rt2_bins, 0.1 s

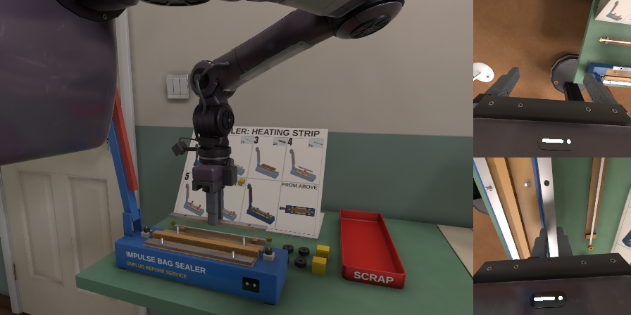R 422 -101 98, 1 0 -100, 100 -1 1, 15. L 494 289 347, 0 0 -100, 0 -100 0, 110. Base. Camera -130 -349 341, 92 33 -18, 34 -94 0

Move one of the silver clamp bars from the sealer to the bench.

0 138 128 124 128 128 128 233 128 128 128 128 128 128 0 128 128 128
